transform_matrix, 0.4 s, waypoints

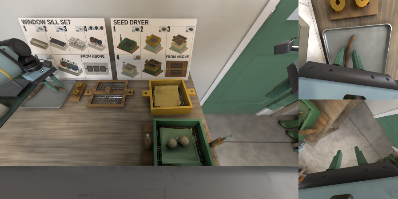R 392 -375 187, 0 0 -100, 86 -52 0, 40. L 600 501 20, -6 -18 -98, -95 32 0, 25. Base. Head 0 54. Camera 205 0 448, 59 0 -81, 0 -100 0
right matrix: 0.516 0.857 0.000 0.392 0.857 -0.516 -0.001 -0.375 -0.001 0.001 -1.000 0.187; gripper: 0.040
left matrix: -0.312 -0.948 -0.063 0.600 -0.931 0.318 -0.179 0.501 0.190 0.003 -0.982 0.020; gripper: 0.025
base: 0.000 0.000 0.000
head: 0.001 0.942

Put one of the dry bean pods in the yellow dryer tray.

left matrix: -0.312 -0.948 -0.061 0.600 -0.931 0.318 -0.179 0.500 0.189 0.001 -0.982 0.020; gripper: 0.022
